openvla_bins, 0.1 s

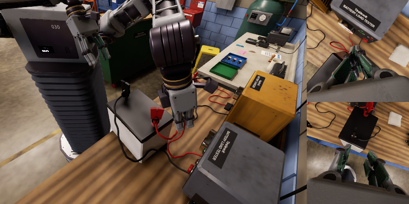R -213 -172 569, 33 86 38, -61 50 -61, 48. L 88 62 422, 23 73 65, 18 62 -76, 0. Camera 615, 8 -74 -67

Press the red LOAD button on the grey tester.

124 126 128 127 129 128 110 131 142 132 128 130 119 1
